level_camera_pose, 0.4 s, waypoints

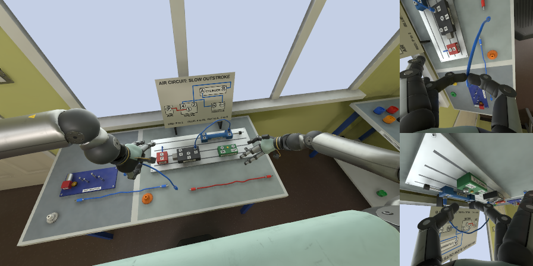R 262 718 479, -65 67 36, -49 0 -87, 29, tips 0 -24 144, 23 103 129, 0 23 146, -23 100 131. L -223 554 288, 6 95 32, -19 32 -93, 0, tips 0 11 129, 23 -82 143, 0 -7 131, -23 -82 143. Base. Camera 843, 0 79 62, 100 0 0
R565679370435567536451500413029t500500500i500500500m500500500r500500500 L444638322506595532481532407000t500500500i500500500m500500500r500500500 B500500500

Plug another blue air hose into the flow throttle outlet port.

R566679370435567536451500413029i500499500r500503497 Lt500497498m500506496
